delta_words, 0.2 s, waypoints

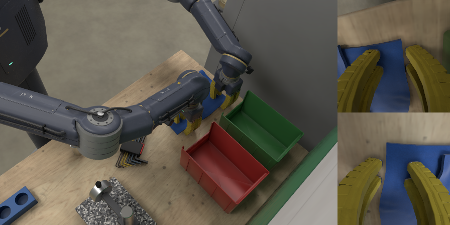R 120 1021 581, 0 100 0, -61 0 80, 36. L 262 1021 694, 0 100 0, 61 0 -80, 37. Camera 1929, 5 85 53, 100 -6 0

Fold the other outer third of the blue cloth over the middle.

R left 2 down 4 away 2 tipaway 0 close 24 L left 2 down 4 away 2 cw 1 close 23
